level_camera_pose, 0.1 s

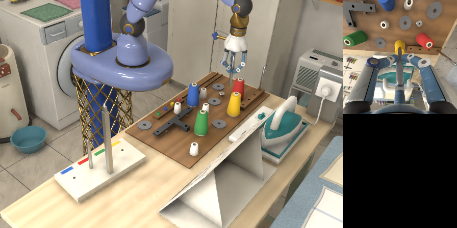R 264 708 1268, 0 100 0, 90 0 44, 6, tips 0 -12 146, 10 6 146, -9 5 146. Base. Camera 916, 2 59 80, 100 -4 0
R566677567500600500590500544006t500500500i500500500m500500500 B500500500

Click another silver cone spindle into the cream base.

R554678559500600500591501542000t500511495i486492492m514492491
